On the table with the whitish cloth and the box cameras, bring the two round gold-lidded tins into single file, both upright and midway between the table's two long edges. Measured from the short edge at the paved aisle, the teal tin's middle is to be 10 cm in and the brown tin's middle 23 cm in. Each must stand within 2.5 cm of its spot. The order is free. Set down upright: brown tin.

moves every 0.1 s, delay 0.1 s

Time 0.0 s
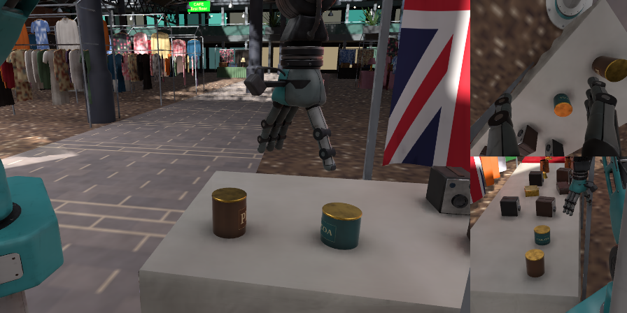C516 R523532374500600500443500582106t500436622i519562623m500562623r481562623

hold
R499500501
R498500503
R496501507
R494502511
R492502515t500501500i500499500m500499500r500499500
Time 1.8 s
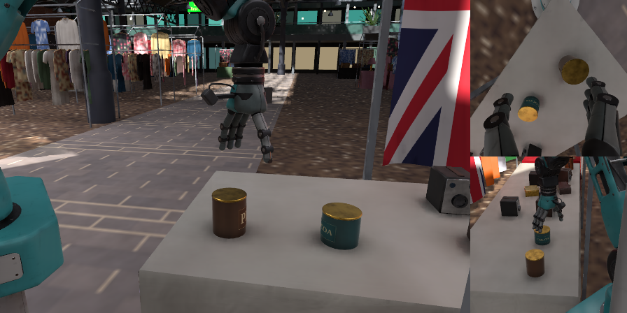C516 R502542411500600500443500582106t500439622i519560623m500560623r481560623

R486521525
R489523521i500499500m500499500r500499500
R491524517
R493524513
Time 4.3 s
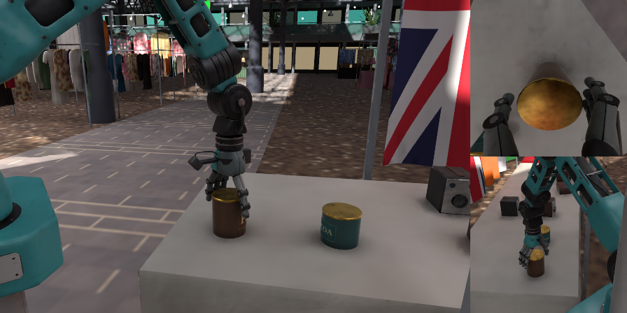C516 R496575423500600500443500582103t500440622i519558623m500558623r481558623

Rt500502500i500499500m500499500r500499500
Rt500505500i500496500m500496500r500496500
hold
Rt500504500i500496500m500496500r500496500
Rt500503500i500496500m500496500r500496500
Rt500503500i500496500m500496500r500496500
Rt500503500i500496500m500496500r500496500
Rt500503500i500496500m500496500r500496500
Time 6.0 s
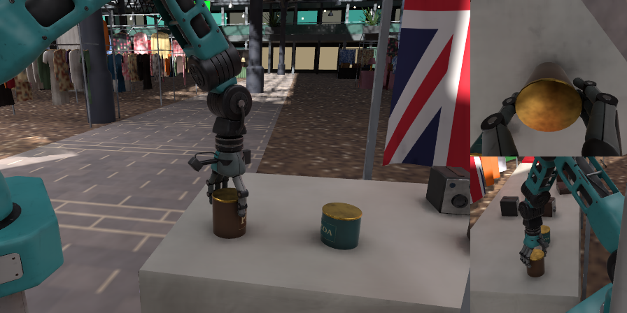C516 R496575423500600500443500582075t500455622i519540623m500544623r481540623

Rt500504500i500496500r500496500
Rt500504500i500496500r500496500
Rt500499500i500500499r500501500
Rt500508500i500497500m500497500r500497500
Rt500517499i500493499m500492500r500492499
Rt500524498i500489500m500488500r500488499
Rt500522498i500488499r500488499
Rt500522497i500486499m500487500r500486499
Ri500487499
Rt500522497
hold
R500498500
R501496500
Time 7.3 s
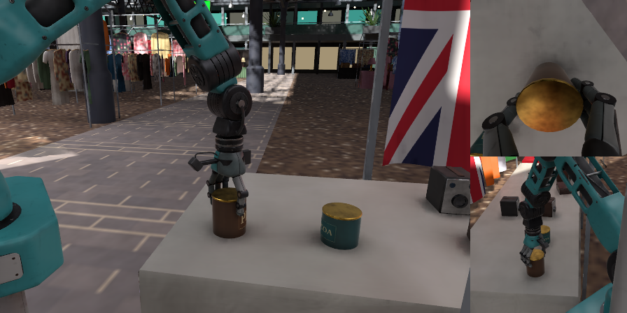C516 R496575423500600500443500582069t500459622i519538623m500543623r481538623

R502493501
R503490502
R505488505
R508488508
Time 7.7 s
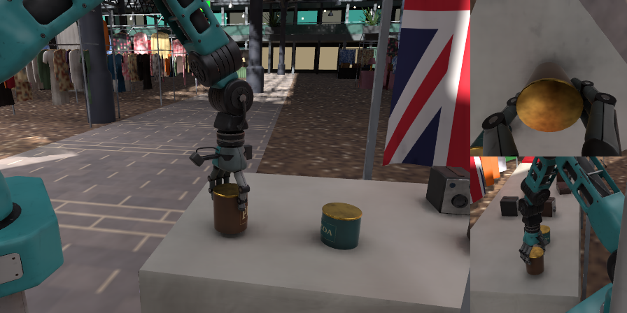C516 R498571424500600500443500582069t500459622i519538623m500543623r481538623

R512488510
R515489512
R517492514
R517494516
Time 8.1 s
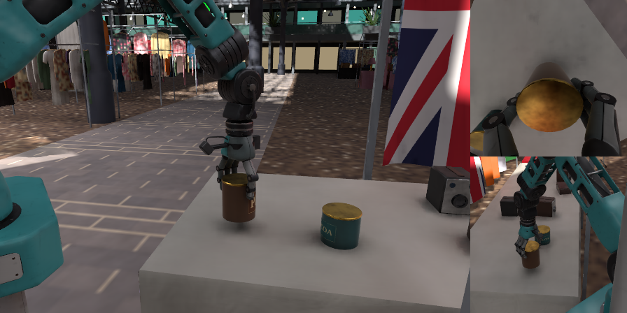C516 R504567430500600500443500582069t500459622i519538623m500543623r481538623

R518495517
R520496518
R521499517
R521500517
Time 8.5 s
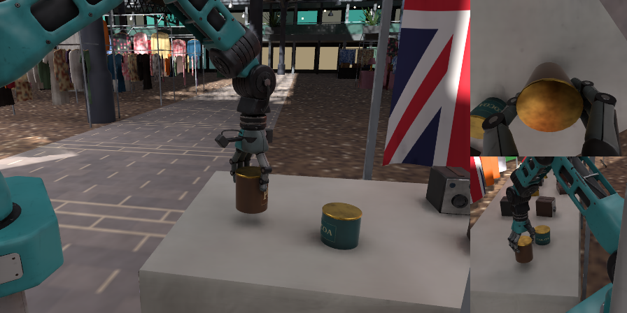C516 R512566437500600500443500582069t500459622i519538623m500543623r481538623

R520502516
R519503516
R517505515
R516506514
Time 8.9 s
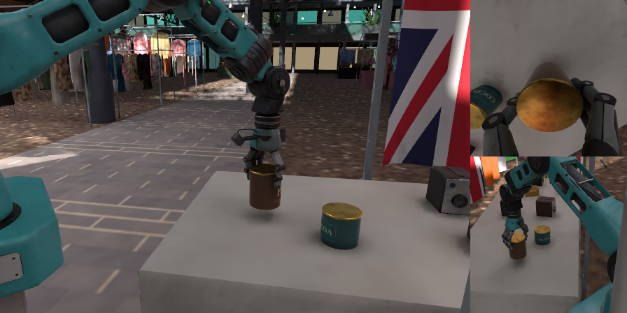C516 R520568444500600500443500582069t500459622i519538623m500543623r481538623

R514508513
R511509511
R507510508
R505509505
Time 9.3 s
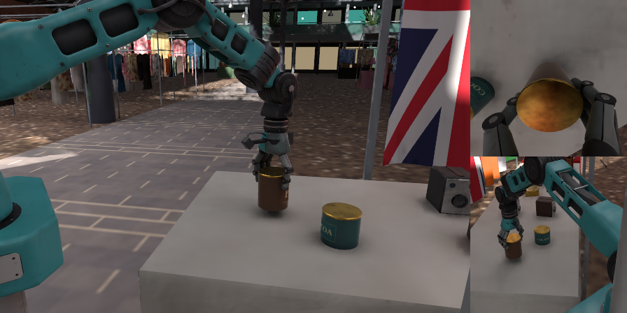C516 R524571448500600500443500582069t500459622i519538623m500543623r481538623

R503507502
R502504501
hold
R500501500
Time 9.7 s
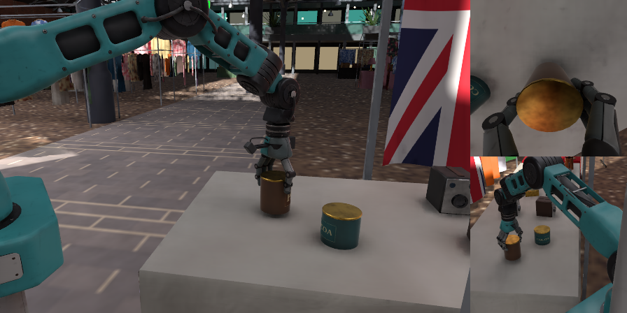C516 R525573448500600500443500582069t500459622i519538623m500543623r481538623

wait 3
R499501500
R499502501
R499503501
R500503501
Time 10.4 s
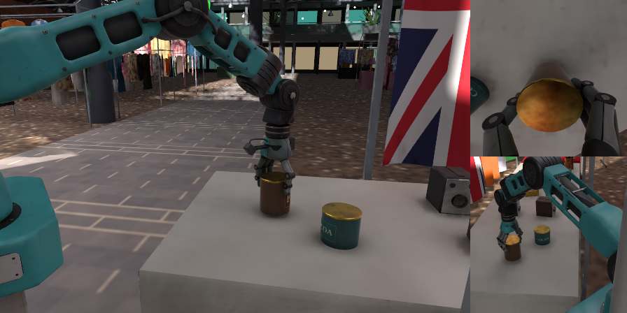C516 R525574448500600500443500582069t500459622i519538623m500543623r481538623

R500502500
R500501500
R500501500
R500501500
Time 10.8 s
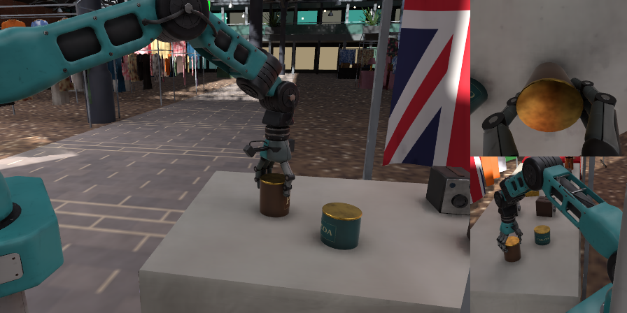C516 R525575448500600500443500582069t500459622i519538623m500543623r481538623

R500501500
R500502500
hold
R500499500
hold
R500500500
hold
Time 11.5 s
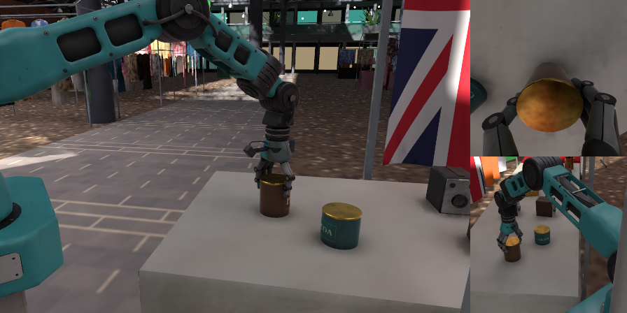C516 R525575448500600500443500582071t500457622i519538623m500543623r481539623

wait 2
Rt500515499i500491500m500492500r500491500
Rt500503500i500498500m500498500r500498500
Rt500499500i500501500m500501500r500501500
hold
Ri500501500m500501500r500501500
Rt500499500i500501500m500501500r500501500
Rt500497500i500504500m500504500r500504500
Rt500493500i500509500m500507500r500509500
Rt500490500i500512500m500510500r500511500
Rt500489500i500513500m500511500r500512500
Rt500488500i500512500m500512500r500511500
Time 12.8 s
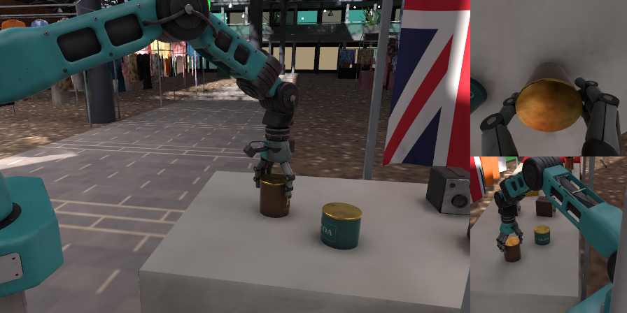C516 R525575448500600500443500582088t500450622i519549623m500552623r481549623

Rt500489500i500511500r500511500
Rt500494501
Rt500495500i500505500m500501500r500505500
Ri500502500
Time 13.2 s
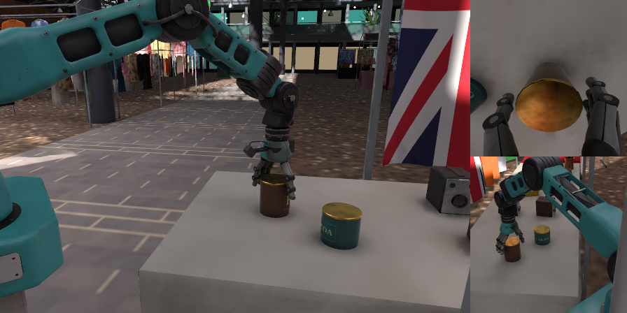C516 R525575448500600500443500582106t500438622i519562623m500563623r481562623

hold
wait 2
R500498500
R500496500
R499492500
